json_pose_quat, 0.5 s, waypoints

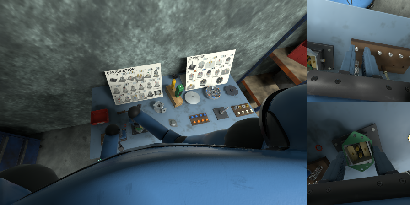R 374 44 73, 1 0 -100, -18 -98 0, 59. L 294 176 65, 0 0 -100, -1 100 0, 19. Base. Camera 92 -12 931, 45 -9 -89, -20 -98 0
{"right": {"position": [0.374, 0.044, 0.073], "rotation": [0.002, 0.996, -0.088, 0.004], "gripper": 0.059}, "left": {"position": [0.294, 0.176, 0.065], "rotation": [0.002, -0.006, 1.000, 0.002], "gripper": 0.019}, "base": [0.000, 0.000, 0.000]}

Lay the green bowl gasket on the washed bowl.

{"right": {"position": [0.365, 0.048, 0.058], "rotation": [0.001, 1.000, 0.004, 0.005], "gripper": 0.053}}
